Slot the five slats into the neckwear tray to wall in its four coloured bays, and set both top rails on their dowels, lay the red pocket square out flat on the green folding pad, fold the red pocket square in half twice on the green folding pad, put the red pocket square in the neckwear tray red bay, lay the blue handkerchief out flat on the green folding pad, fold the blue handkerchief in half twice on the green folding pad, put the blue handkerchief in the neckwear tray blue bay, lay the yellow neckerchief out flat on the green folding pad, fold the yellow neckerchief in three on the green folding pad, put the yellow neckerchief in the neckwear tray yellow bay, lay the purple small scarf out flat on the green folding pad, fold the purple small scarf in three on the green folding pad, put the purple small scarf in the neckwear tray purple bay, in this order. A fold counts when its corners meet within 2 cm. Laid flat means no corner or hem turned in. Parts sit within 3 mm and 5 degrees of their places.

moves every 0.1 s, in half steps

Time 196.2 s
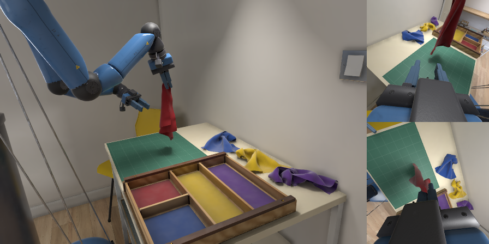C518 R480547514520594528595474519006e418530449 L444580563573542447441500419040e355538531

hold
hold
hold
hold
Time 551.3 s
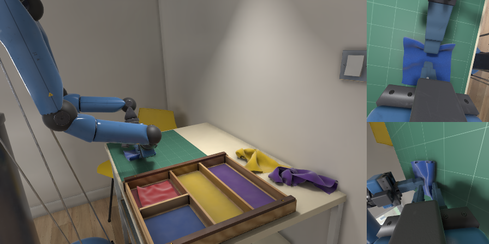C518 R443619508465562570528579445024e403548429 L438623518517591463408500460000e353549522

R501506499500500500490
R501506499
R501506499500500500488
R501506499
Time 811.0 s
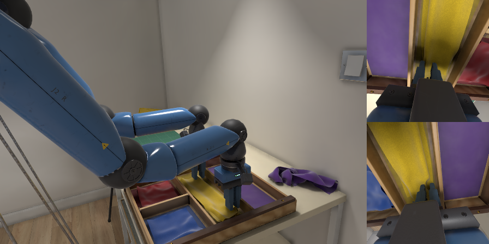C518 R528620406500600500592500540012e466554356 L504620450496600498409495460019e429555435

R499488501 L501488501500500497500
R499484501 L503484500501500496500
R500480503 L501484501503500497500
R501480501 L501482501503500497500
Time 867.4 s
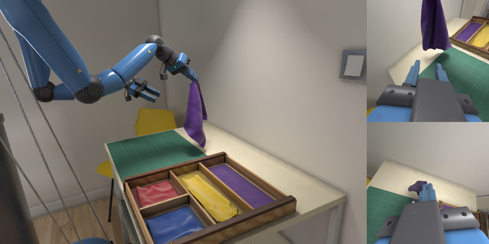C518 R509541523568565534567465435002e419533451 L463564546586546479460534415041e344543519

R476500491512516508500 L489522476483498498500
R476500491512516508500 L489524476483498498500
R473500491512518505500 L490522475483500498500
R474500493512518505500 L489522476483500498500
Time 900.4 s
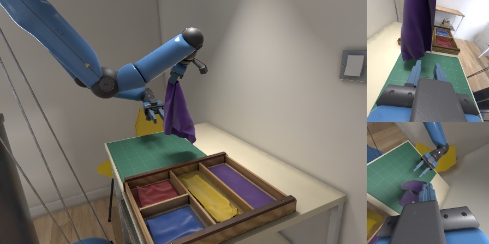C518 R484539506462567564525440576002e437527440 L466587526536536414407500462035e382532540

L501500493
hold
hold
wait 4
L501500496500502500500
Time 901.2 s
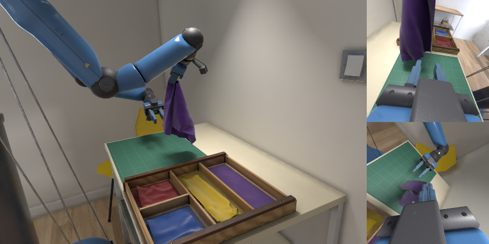C518 R484539506462567564525440576002e437527440 L466587525535536413407500463035e383532540

L502502489
L505504483499502499500
L506508478499504499500
L509508476
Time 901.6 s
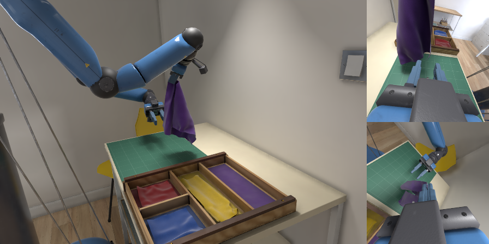C518 R484539506462567564525440576002e437527440 L467588522533535412407500464035e385531540

L509508473499504499500
L509506473
L509504473500502500500
L509504473
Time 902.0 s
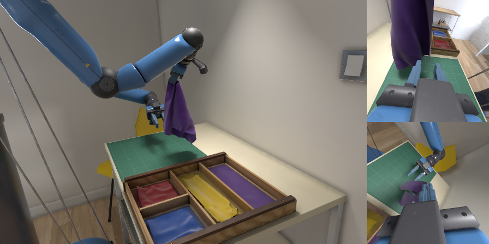C518 R484539506462567564525440576002e437527440 L469590516531534411406500467035e388530539

L510502471500502500500
L510502471
L509502473
L507502477
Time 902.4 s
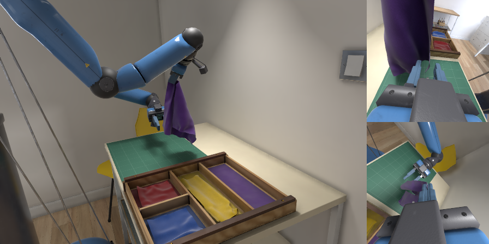C518 R484539506462567564525440576002e437527440 L471590510530534411405500468035e390529537

L508500480500502500500
L506500484
L504500490
L503500494
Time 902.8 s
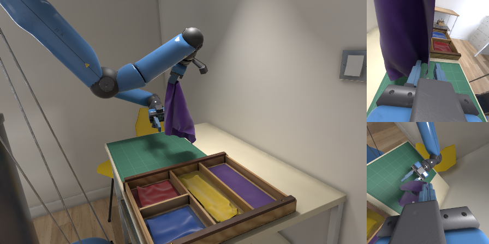C518 R484539506462567564525440576002e437527440 L473591506529534411405500469035e391529535

hold
hold
hold
hold
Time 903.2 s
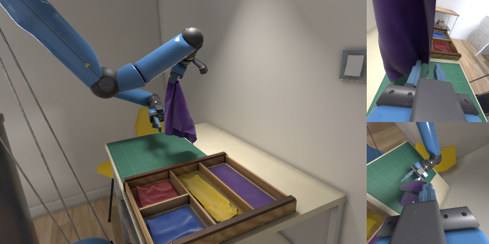C518 R484539506462567564525440576002e437527440 L473590505529534411405500469035e392528535

hold
hold
hold
hold
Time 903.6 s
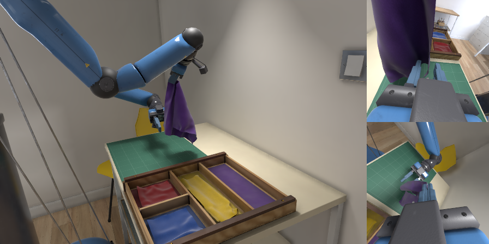C518 R484539506462567564525440576002e437527440 L473590505529534411405500469035e391528535

hold
hold
hold
L499500499500500500492
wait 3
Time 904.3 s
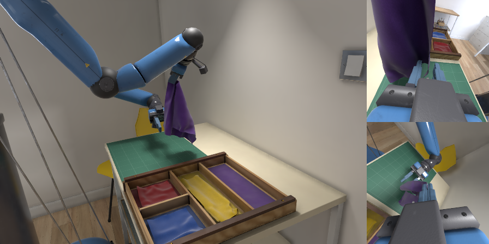C518 R484539506462567564525440576002e437527440 L473591505529534411405500469031e391529535

L500498500500500500492
hold
hold
L499500501500500500492
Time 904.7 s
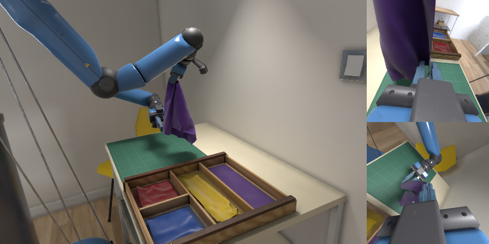C518 R484539506462567564525440576002e437527440 L473590505529534411405500469018e391529535

hold
hold
L500500500500500500490
hold
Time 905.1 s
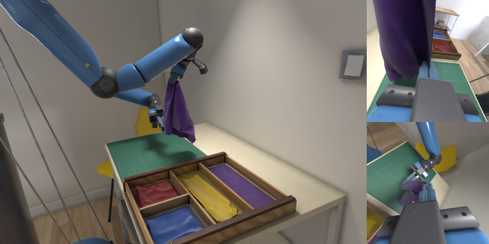C518 R484539506462567564525440576002e437527440 L473591506529534411405500469006e391528535

hold
hold
L499498499
hold
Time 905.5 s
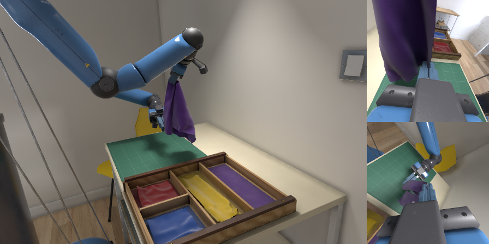C518 R484539506462567564525440576002e437527440 L473590505529534411405500469006e391529535

hold
L500500500
hold
hold
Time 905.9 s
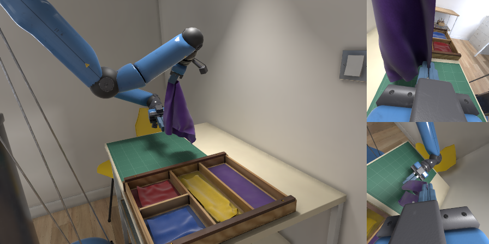C518 R484539506462567564525440576002e437527440 L473590505529534411405500469006e391529535

hold
hold
hold
hold
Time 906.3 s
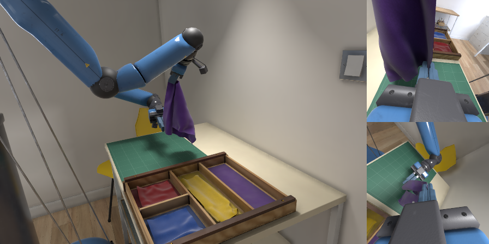C518 R484539506462567564525440576002e437527440 L473590505529534411405500469006e391529535

hold
hold
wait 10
R501500501 L499498507503498500500
R503500503500498497500 L498498517507498501500
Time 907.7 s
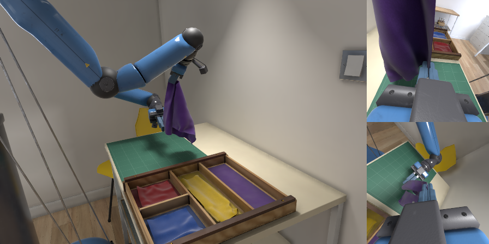C518 R484539506462567564525440576002e437527440 L473590506530535411405500468006e390529535

R506498503500498494500 L496496529513498501500
R507498504498498493500 L495494536516496501500
R507498504498496493500 L495492538517494502500
R507500504498496493500 L495490541519496503500
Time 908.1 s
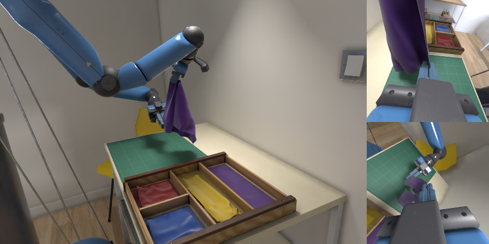C518 R486539507464569563520440577002e438526441 L472589513532545417406503466006e385532535

R509500505498496493500 L496488543520496502500
R510498504501496493500 L498488541520494502500
R510498504501496493500 L498486541520494502500
R510500504498496493500 L498484541520496502500
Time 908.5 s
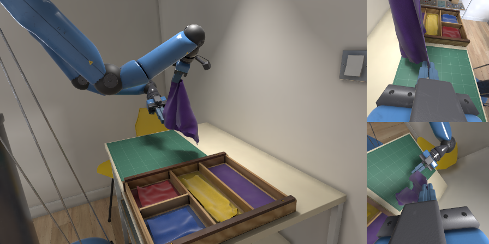C518 R488539508465571562515439578002e439525442 L472587522534556425407507463006e380534535

R509498505498496493500 L498482541520496502500
R509498505500498492500 L498482541520496502500
R509498505500498492500 L499480537520496502500
R510500504498496493500 L499478537520496502500
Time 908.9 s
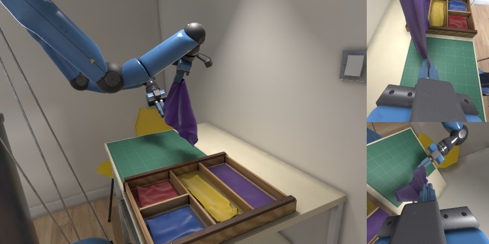C518 R490539509468573560510439579002e440524444 L471583531536567435408511461006e378535535

R510498504498496493500 L502476537520494502500
R510498504500496492500 L502474537520494502500
R509500505500496492500 L502474537520496502500
R509500505500496494500 L503474535520496502500
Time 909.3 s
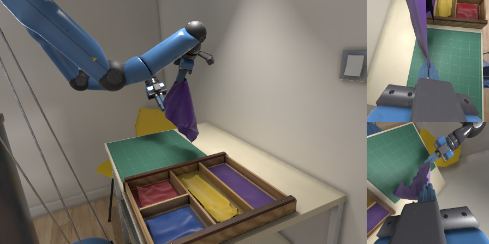C518 R493539510471576559503440580002e442523445 L472577540537578450410517460006e378535535

R509504505500496494500 L503476532520494502500
R509508502498498493500 L504478531520494502500
R509512502500498492500 L504482531519496503500
R510516504500496492500 L504484528519496503500
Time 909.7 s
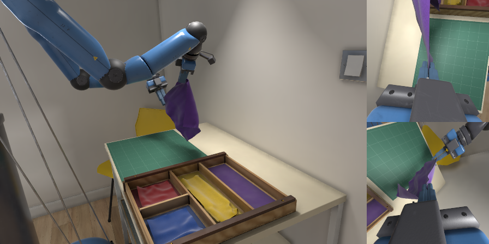C518 R495541512473577557498440580002e442522446 L473572547537585463411521459006e379535535

R510520504498496493500 L506488527520494502500
R509524505498496493500 L507490528521494500500
R509528505500496492500 L508492527520496502500
R510530504500496492500 L508494524520496502500
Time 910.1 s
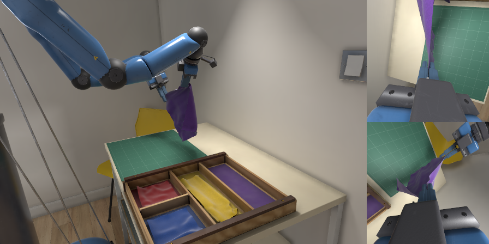C518 R497546513475579556492441580002e442522446 L474570553537590478412526459006e381534535

R510530504500496492500 L510496522520496502500
R509530502498498493500 L510494522520494502500
R509530502498498493500 L509492519520494502500
R510530504500496492500 L511490518520496502500
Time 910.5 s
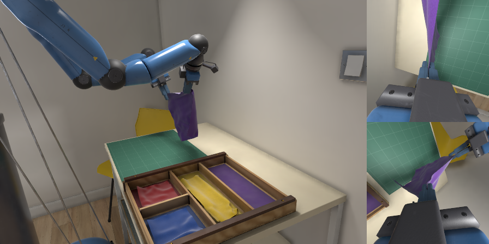C518 R499553514478581555487442580002e441522447 L476569558536593493414531460006e383533534

R510526504500496492500 L512486516520496502500
R510520504498496493500 L512482516520494502500
R509512502498498493500 L512480514518494501500
R507508504500498494500 L510478509516496501500
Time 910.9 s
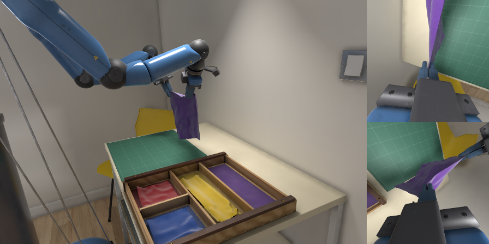C518 R501558515481582554481444580002e442522447 L479565562535593508415535462006e386532533

R504504501500498497500 L506480505510498501500
R503500500500500497500 L504486504507498501500
R501500499500500497500 L503492503
R500500500
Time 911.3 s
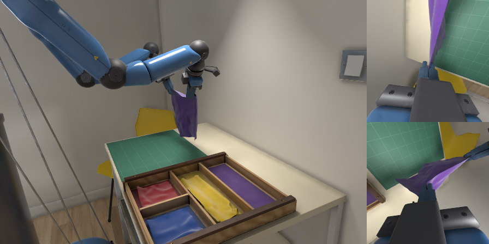C518 R502559515482583553479444580002e442522448 L480562563534593514415537463006e387531532

hold
hold
hold
hold
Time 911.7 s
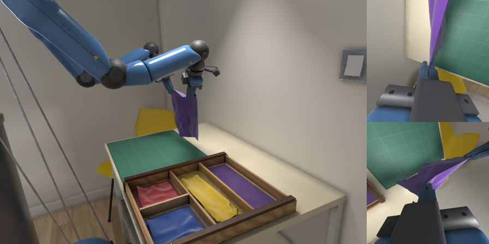C518 R502559515482583553479444580002e442522448 L480562563534593514415537463006e387531532

hold
hold
hold
L497500500
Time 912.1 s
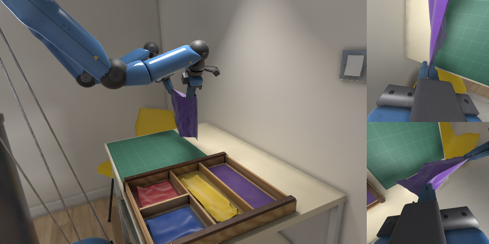C518 R502559515482583553479444580002e442522448 L480562563534593514415537463006e387531532

hold
L499498501
hold
hold
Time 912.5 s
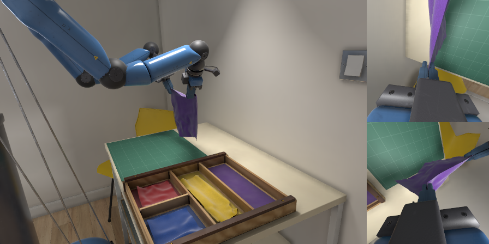C518 R502559515482583553479444580002e442522448 L480562563534593514415537463006e387531532

hold
hold
hold
hold
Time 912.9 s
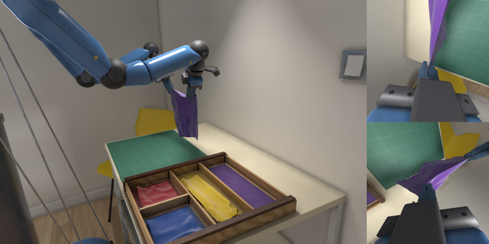C518 R502559515482583553479444580002e442522448 L480562563534593514415537463006e387531532

hold
hold
hold
hold
hold
